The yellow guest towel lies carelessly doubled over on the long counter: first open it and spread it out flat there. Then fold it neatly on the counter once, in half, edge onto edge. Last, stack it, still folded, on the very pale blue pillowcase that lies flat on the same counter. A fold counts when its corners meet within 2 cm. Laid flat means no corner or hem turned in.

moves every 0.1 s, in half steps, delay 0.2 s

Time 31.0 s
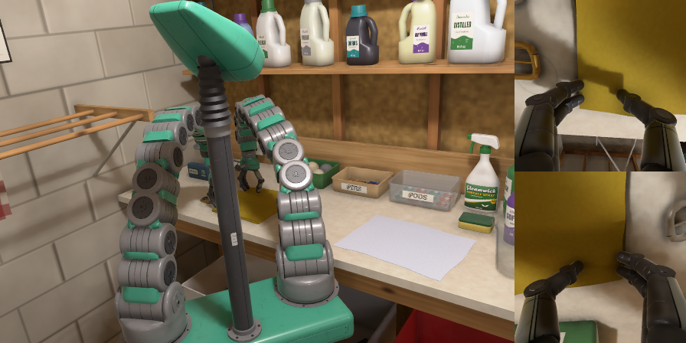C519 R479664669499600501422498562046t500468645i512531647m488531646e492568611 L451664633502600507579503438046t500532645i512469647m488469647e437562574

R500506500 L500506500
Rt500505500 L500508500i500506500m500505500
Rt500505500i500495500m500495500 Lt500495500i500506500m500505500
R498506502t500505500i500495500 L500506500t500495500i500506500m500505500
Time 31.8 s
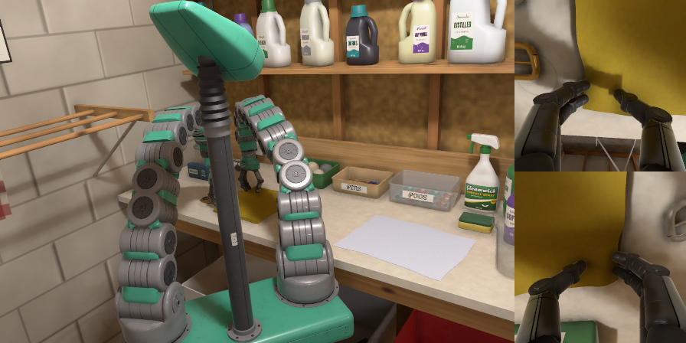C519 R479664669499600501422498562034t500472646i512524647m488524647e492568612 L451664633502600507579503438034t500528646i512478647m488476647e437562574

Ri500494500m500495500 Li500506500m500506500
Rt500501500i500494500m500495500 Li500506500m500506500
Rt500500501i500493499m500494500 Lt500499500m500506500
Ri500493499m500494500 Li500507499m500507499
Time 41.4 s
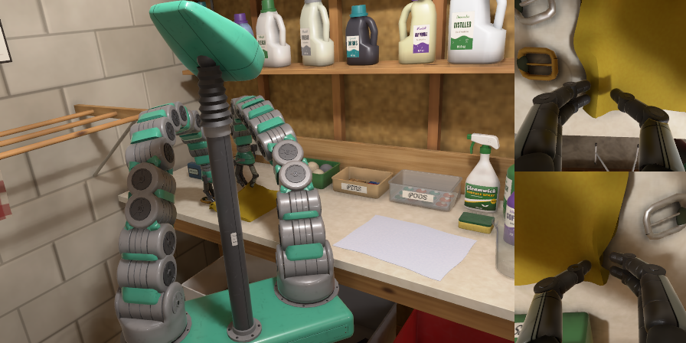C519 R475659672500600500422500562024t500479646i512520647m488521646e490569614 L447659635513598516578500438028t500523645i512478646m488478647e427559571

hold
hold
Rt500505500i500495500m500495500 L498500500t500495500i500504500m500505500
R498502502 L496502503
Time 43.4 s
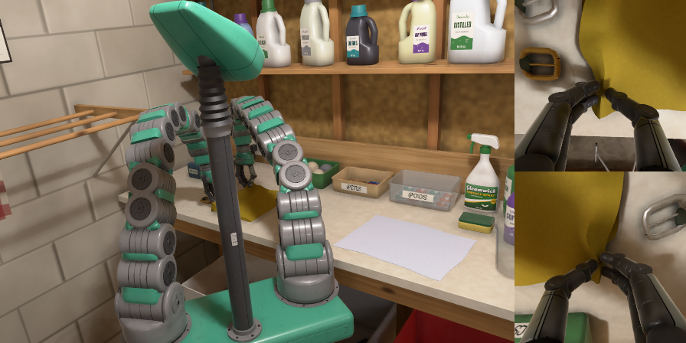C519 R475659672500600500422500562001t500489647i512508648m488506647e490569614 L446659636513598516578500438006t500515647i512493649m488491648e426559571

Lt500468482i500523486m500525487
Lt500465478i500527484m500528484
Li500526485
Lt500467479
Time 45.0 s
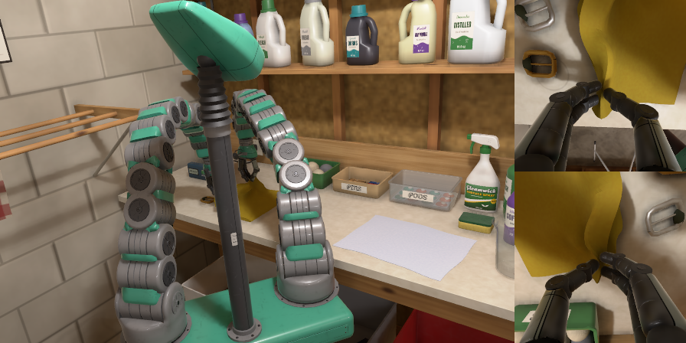C519 R479651669500600500422500562000t500490647i512507647m488506647e492563610 L450652633513598516578500438002t500513646i512494647m488493647e429554567

R527472480 L528474478
R530470478 L530472478
R528474478 L527474480
R521482483 L519480484
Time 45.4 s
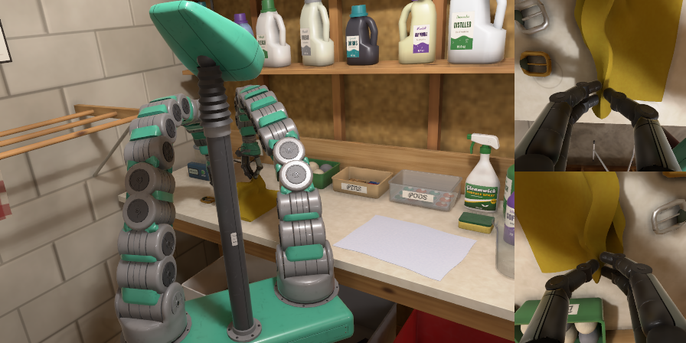C519 R484646665500600500422499562000t500490647i512507647m488506647e496557605 L456646629513598516578500438002t500513646i512494647m488493647e432550562

R511490492 L511490492
hold
hold
hold
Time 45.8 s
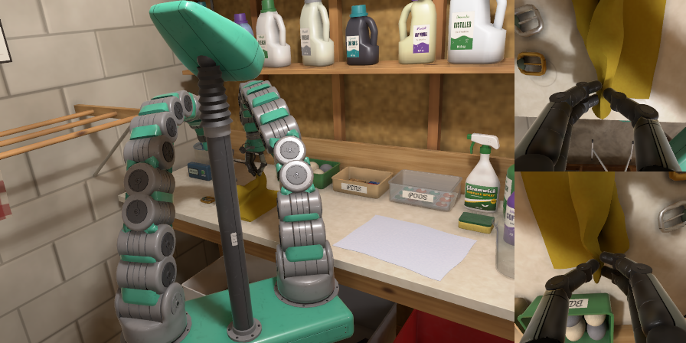C519 R487644663500600500421500562000t500490647i512507647m488506647e497555603 L459644627513598516578500438002t500513646i512494647m488493647e434549560

hold
hold
hold
Li500514492m500515492
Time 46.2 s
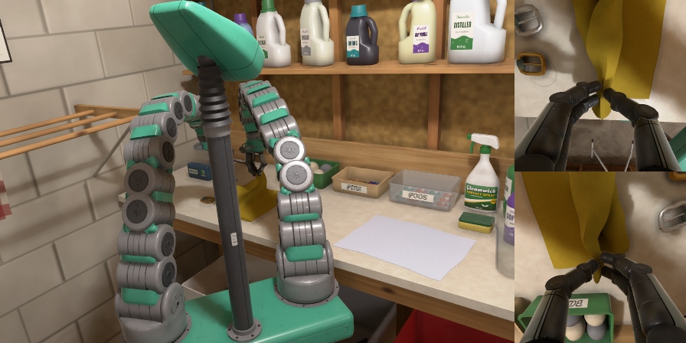C519 R487644663500600500421500562000t500490647i512507647m488506647e497555603 L459644627513598516578500438002t500513646i512494647m488493647e434549560

Li500505496m500490499
hold
Li500509494m500490499
Lm500496498
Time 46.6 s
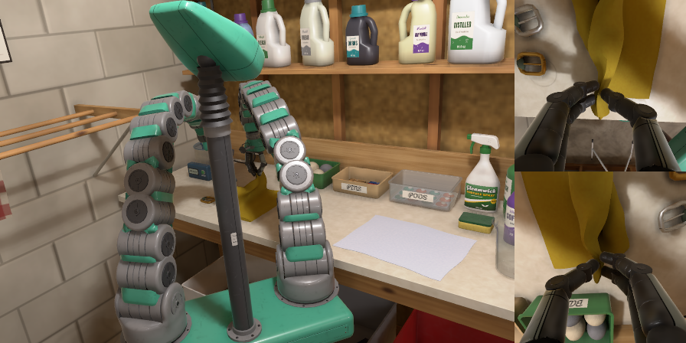C519 R487644663500600500422500562000t500490647i512507647m488506647e497555603 L459644627513598516578500438000t500500640i512485649m488481648e434549560

Li500515493
Li500511494
Li500510494m500499500
hold
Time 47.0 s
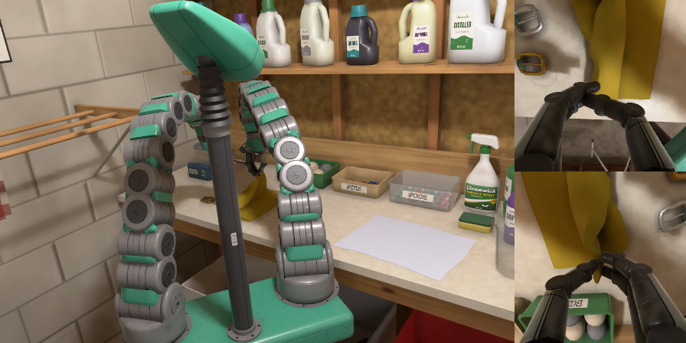C519 R487644663500600500422500562000t500490647i512507647m488506647e497555603 L459644627513598516578500438000t500484629i512492645m488477646e434549560

hold
hold
hold
L493500504t500507506i500496503m500510500
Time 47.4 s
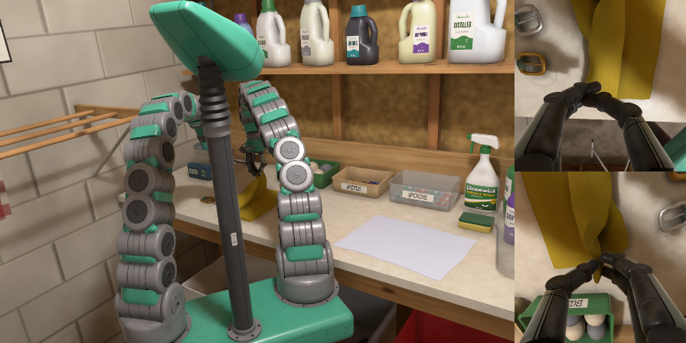C519 R487644663500600500422500562000t500490647i512507647m488506647e497555603 L459644627513598516578500438000t500484629i512493643m488477646e434549560

L485500509t500532516i500490503m500506500
L482500512t500538516i500485503m500499500
L482500512t500541515i500481502m500490500
L482502510t500527505i500482501m500487500
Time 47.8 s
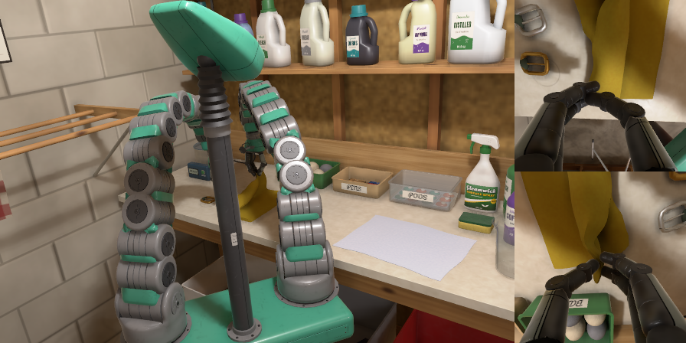C519 R487644663500600500422500562000t500490647i512507647m488506647e497555603 L456643628513598516578500438003t500504641i512487646m488482647e432549561

L482502510t500515501m500490500
L482502512
L482502512
L489500506
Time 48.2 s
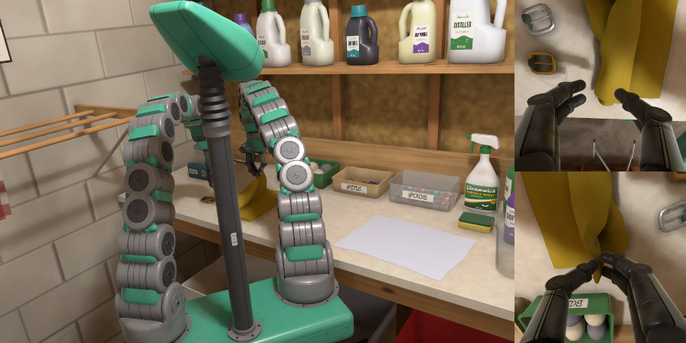C519 R487644663500600500422500562000t500490647i512507647m488506647e497555603 L452643631513598516578500438044t500531646i512470647m488470647e429550563

hold
hold
hold
L511500494493500497500t500494500i500506500m500506500
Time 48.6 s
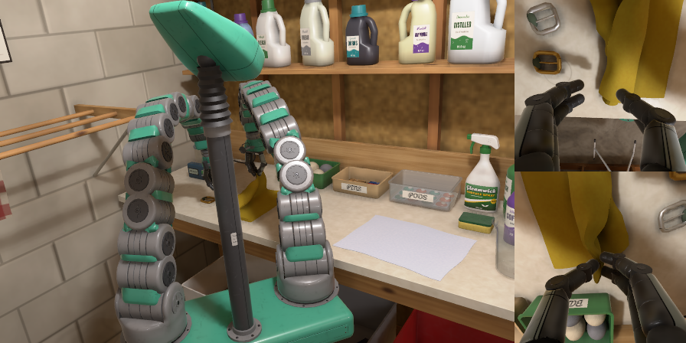C519 R487644663500600500422500562000t500490647i512507647m488506647e497555603 L451643632513598516578500438046t500532645i512469647m488469647e428550564

L524502485484502493500t500489500i500511500m500511500
L533506479477502488500t500492499i500507499m500506499
R498500500 L536512474471502487500t500499500i500501500m500501500
R496500499 L530522476473504489500t500497500i500504500m500503500
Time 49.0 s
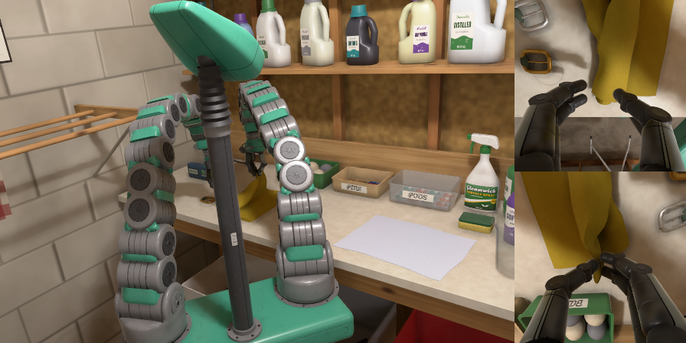C519 R487644663500600500422500562000t500490647i512507647m488506647e497555603 L455644628518598506578489438030t500524645i512476647m488477647e429552567

R496502499 L522532485480502490500t500490497i500508498m500508498
R496502501 L511540494487502495500t500499500i500502500m500502500
R495504503 L500540502t500497499i500503499m500503499
R491506506 L491536506500500498500t500503502i500499501m500499501
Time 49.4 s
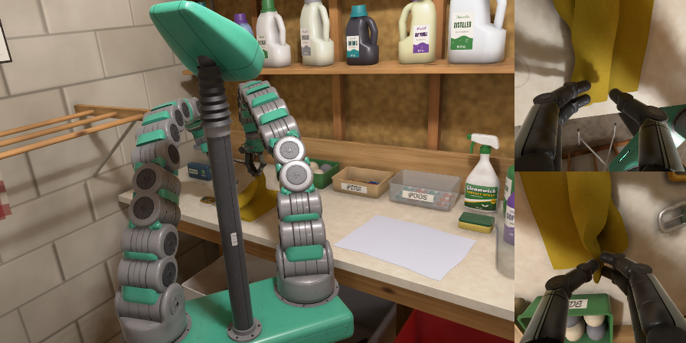C519 R486644663500600500422500562000t500490647i512507647m488506647e496555603 L460651624524597490575475439020t500518644i512481646m488481645e429559575

R489506508 L485534509
R488508511 L482530514
R484512513 L479524517
R477516517 L473516520
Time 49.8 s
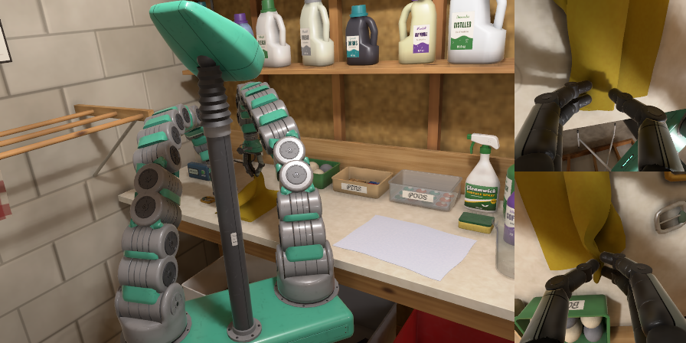C519 R484645665500600500422500562000t500490647i512507647m488506647e495557605 L457658627525596489575474439024t500521646i512480646m488480646e427564578

R472516522 L470510522
R468516525 L468506525i500499500
R468518525 L467500527
R479516517 L476482521
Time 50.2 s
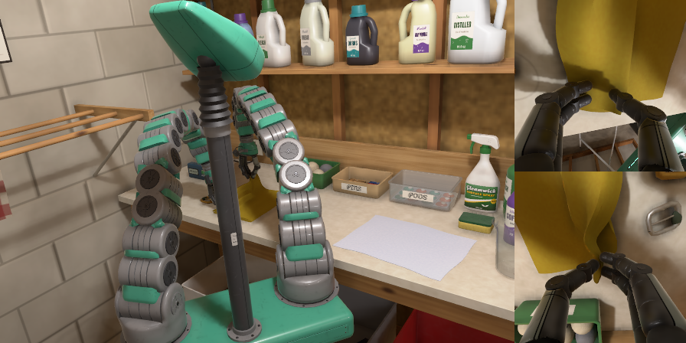C519 R478648669500600500422500562000t500490647i512508647m488506647e492562610 L451661631525596489575474439024t500521646i512481646m488480646e424567582

R491506508 L488464511500500502500
L491454508504500507500
L488452511511500512500
R500500500 L486460513516498519500
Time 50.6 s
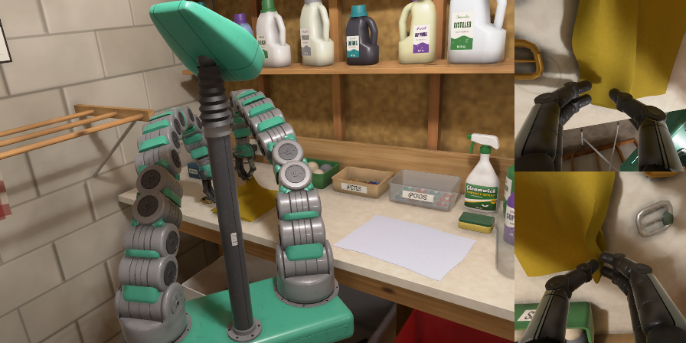C519 R475651672500600500422500562000t500490647i512507647m488506647e491565613 L447654635523597490576476439024t500521646i512480646m488480646e423565582

L486474511519498523500
L489486508517500521500
L493496506511500516500
L496500503
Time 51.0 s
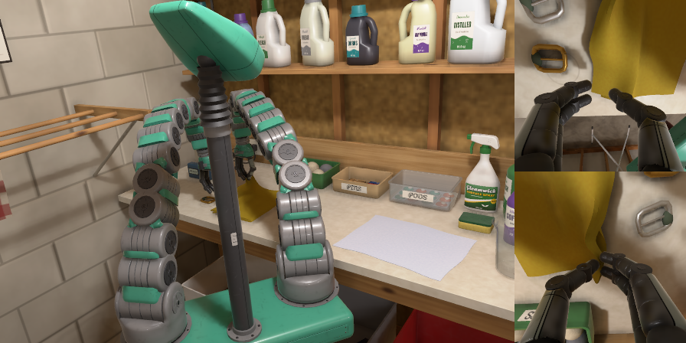C519 R475651672500600500422500562000t500490647i512507647m488506647e491565613 L444648637508600503578495438024t500521646i512480646m488480646e428558576

hold
hold
hold
L509514494493500497500t500506500i500495500m500494500
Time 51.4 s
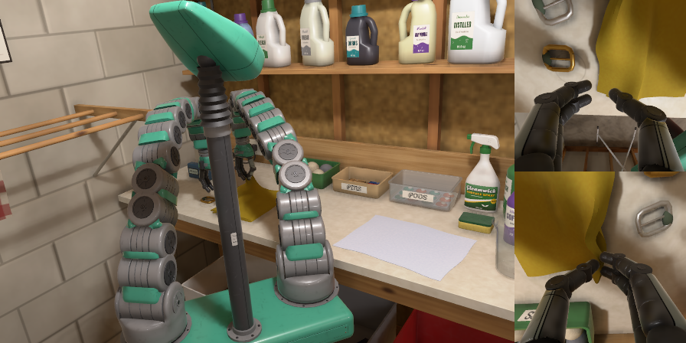C519 R475651672500600500422500562000t500490647i512507647m488506647e491565613 L443648638505600505578500438024t500521646i512480646m488480646e430557575

L518532488487500495500t500507500i500493500m500493500
L522548485482500493500
L518554488484500493500
L513546491491500496500
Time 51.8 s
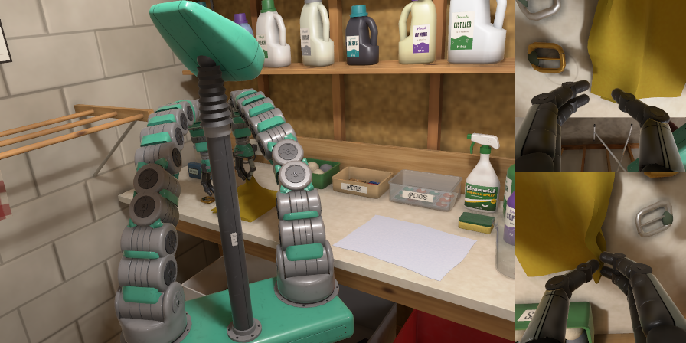C519 R475651672500600500422500562000t500490647i512507647m488506647e491565613 L446654635508600497578492438036t500527646i512474646m488474646e431562580

L505536495496500499500
L502530500
L500524500
L500512500
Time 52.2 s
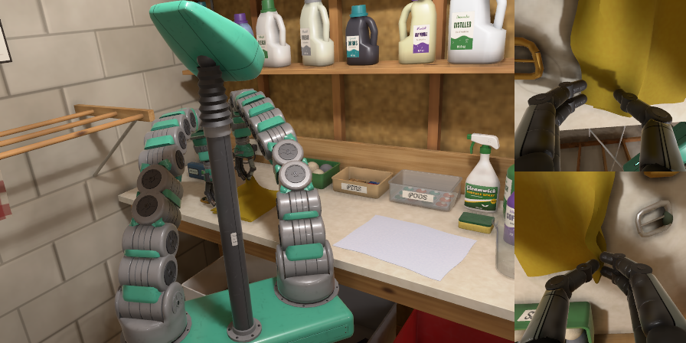C519 R475651672500600500422500562000t500490647i512507647m488506647e491565613 L448663634510599492578487439038t500528646i512473646m488473646e431567583

hold
hold
hold
hold
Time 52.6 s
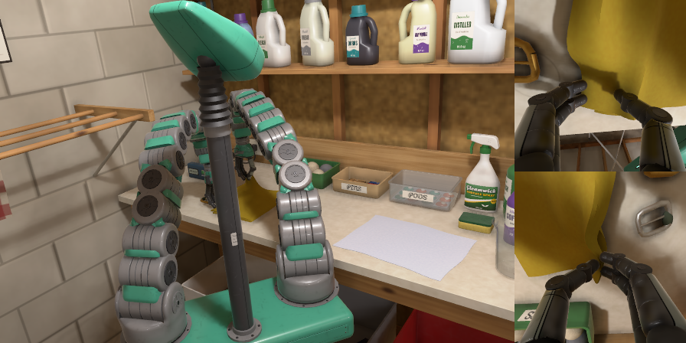C519 R475651672500600500422500562000t500490647i512507647m488506647e491565613 L448664634510599492578487439038t500528646i512473646m488474646e431568583

Li500499501m500499501
L500506500t500496500i500503501m500503501
L500506500500500500500t500495500i500504500m500504500
Li500505500m500505500
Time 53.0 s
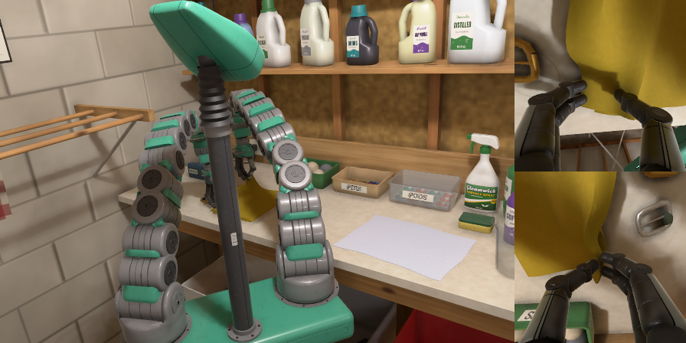C519 R475651672500600500422500562000t500490647i512507647m488506647e491565613 L448664634510599492578487439037t500528646i512474647m488474647e431568583

Lt500495500i500505500m500505500
Lt500495500i500505500m500505500
Lt500495500i500505500m500505500
Lt500494500i500505500m500505500
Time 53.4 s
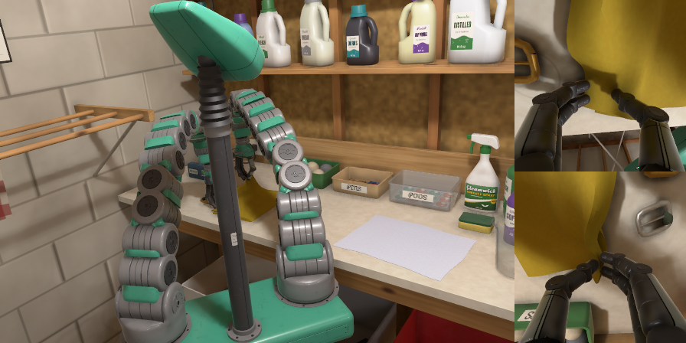C519 R475651672500600500422500562000t500490647i512507647m488506647e491565613 L448664634510599492578487439028t500523646i512479647m488479647e431568583

Lt500494499i500505500m500505500
Lt500496499i500505500m500505500
Lt500499499i500505500m500505500
Li500505500m500505500
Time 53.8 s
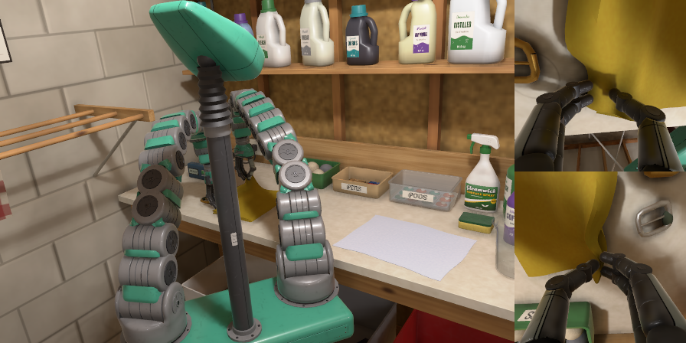C519 R475651672500600500422500562000t500490647i512507647m488506647e491565613 L448664634510599492578487439020t500520646i512483647m488484647e431568583

Li500505500m500506500
Lt500499500i500505500m500506500
Li500506500m500506500
Lt500499500i500506500m500507499
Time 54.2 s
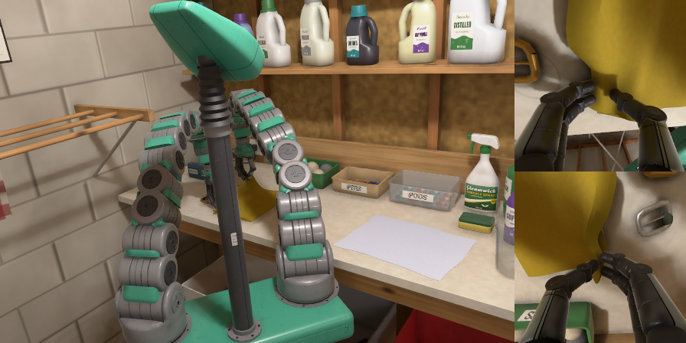C519 R475651672500600500422500562000t500490647i512507647m488506647e491565613 L448664634510599492578487439017t500521646i512486647m488488647e431568583

Li500506500m500508499
Lt500499500i500506500m500508499
Li500507499m500508499
Li500507499m500504498
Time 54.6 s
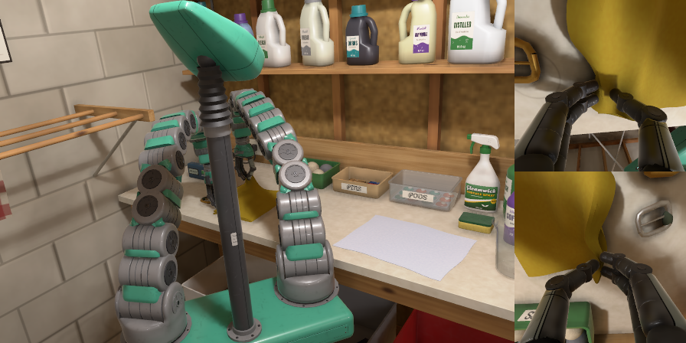C519 R475651672500600500422500562000t500490647i512508647m488506647e491565613 L448664634510599492578487439014t500522646i512491648m488492648e431568583

Li500508499
Lt500489496i500508496m500510495
Lt500477491i500517491m500519491
Lt500467483i500524485m500527485
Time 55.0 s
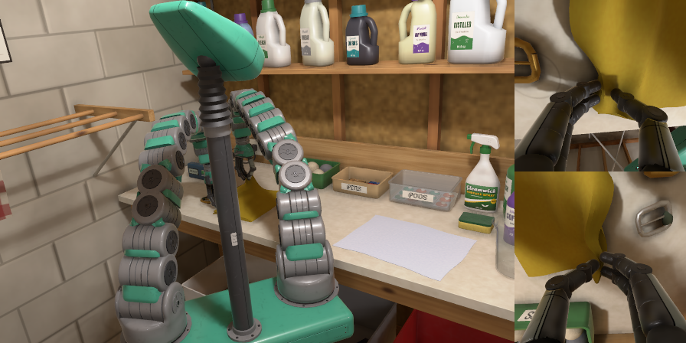C519 R475651672500600500422500562000t500490647i512507647m488506647e491565613 L448664634510599492578487439012t500523646i512495648m488494647e431568583

Lt500467483i500523486
Li500520488
hold
hold
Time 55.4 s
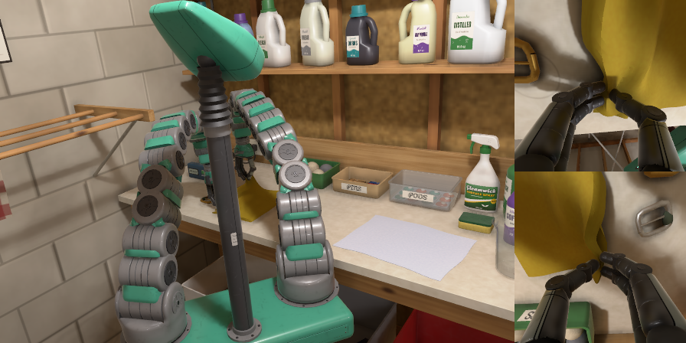C519 R475651672500600500422500562000t500490647i512507647m488506647e491565613 L448664634511599492578487439003t500520645i512500644m488500645e431568583

hold
hold
L500502500
hold
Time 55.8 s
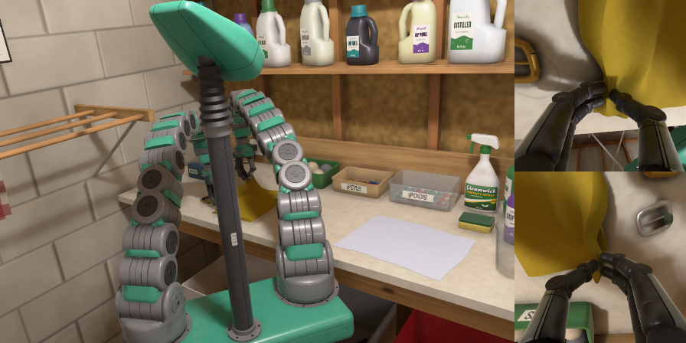C519 R475651672500600500422500562000t500490647i512507647m488506647e491565613 L448664634511599492578487439003t500520645i512500644m488500645e431568583

L500502500
L500500500
L500500500
L500500500t500470484
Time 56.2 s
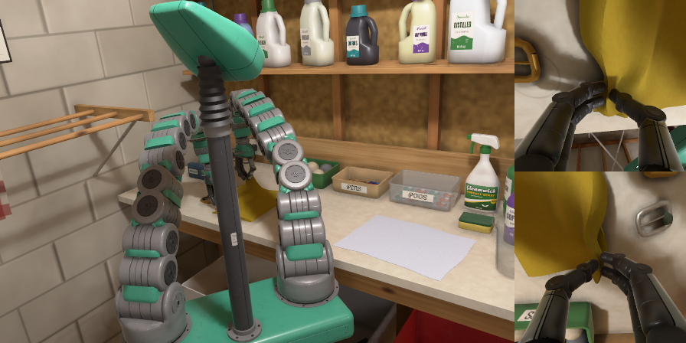C519 R475651672500600500422500562000t500490647i512507647m488506647e491565613 L448663634510599492578487439002t500519645i512500644m488501644e431568583

hold
hold
hold
R505496495 L502484498
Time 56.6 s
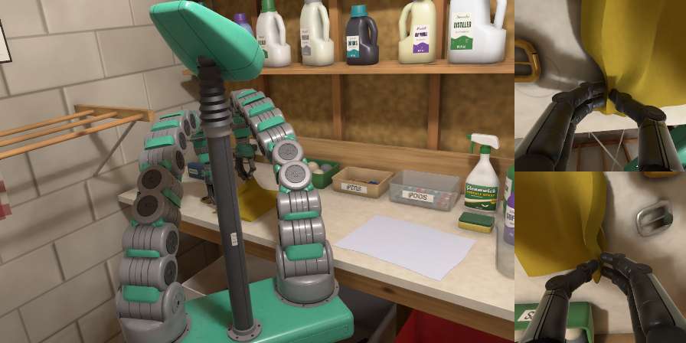C519 R475651672500600500422500562000t500490647i512507647m488506647e491565613 L448663634510599492578487439002t500519645i512500644m488501644e431568583

R512492489 L505466495
R518488486 L513454491504500501500
R523488483 L518448486510500500500
R525488481 L523448481516500501500i500518489
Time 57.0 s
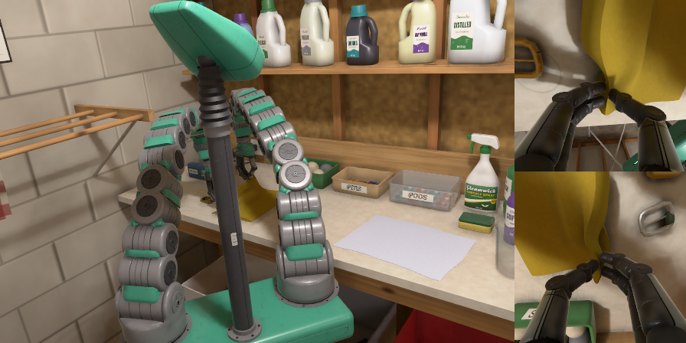C519 R477649670500600500422500562000t500490647i512507647m488506647e492562610 L450657633510599493578488439002t500519645i512500644m488501644e432564580

R523488483 L524454479521498502500
R516488489 L520472480519500502500
R511492492 L514480487515500501500e500474459
R505498495500500498500
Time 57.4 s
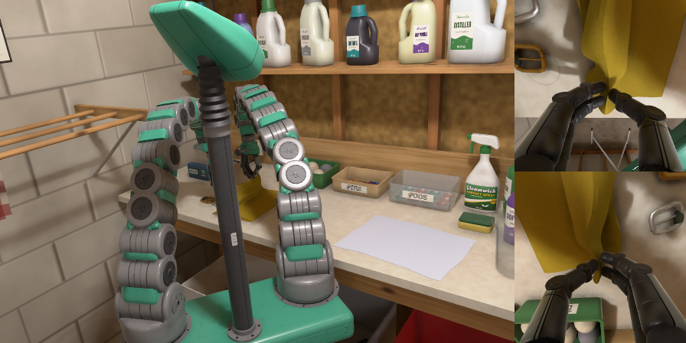C519 R482646666500600500422500562000t500490646i512508647m488506647e495558607 L454647629509599508578498438002t500519645i512500644m488500645e435553568

L502496498502500500500
L498498500
hold
hold
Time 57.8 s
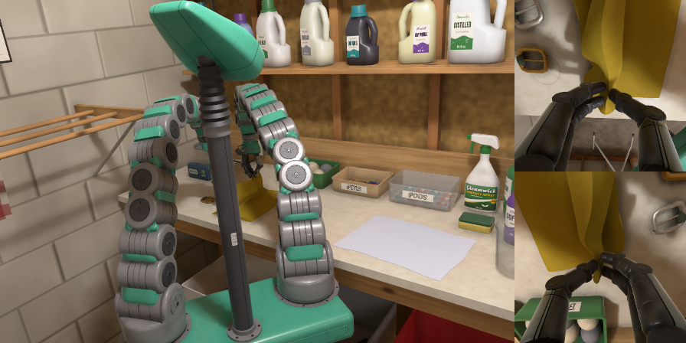C519 R483646665500600500421500562000t500490646i512508647m488506647e494558606 L455647629509599511578500438002t500519645i512500644m488500645e434552565

L500500500
hold
hold
hold
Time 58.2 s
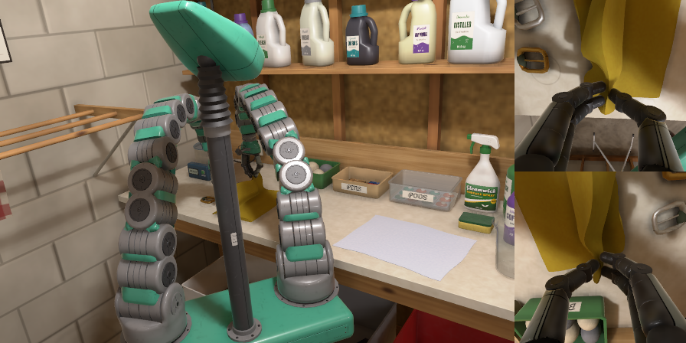C519 R483646665500600500421500562000t500490646i512507647m488506647e494558606 L455647629509599511578500438002t500519645i512500644m488500645e434552565

Le488502500
hold
Le486506501
R500500500
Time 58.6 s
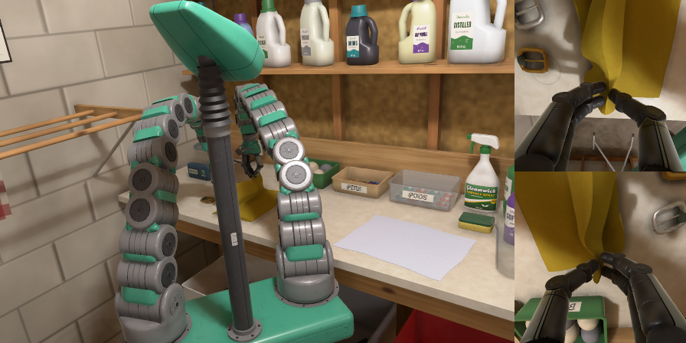C519 R483646665500600500421500562000t500490646i512507647m488506647e494558606 L455647629509599511578500438002t500519645i512500644m488500645e433552565

R502498500 L502498500e488506500
R507482494498500502500 L505482495e492498491
R514460489495500503500 L514462489
R523438483493500504500 L521440482
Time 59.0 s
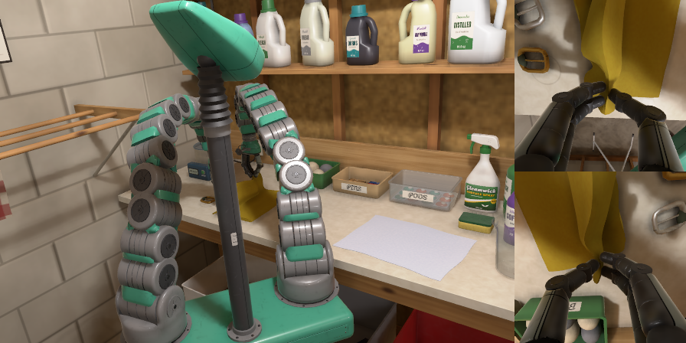C519 R483644665500600499421500562000t500490646i512507647m488506647e495557606 L456645628509599511578500438002t500519645i512500644m488500645e430553565

R532422475493500504500 L528422476
R537412472495500503500 L535414471
R540410467 L537410470
R542410465502500498500 L538412468502500498500
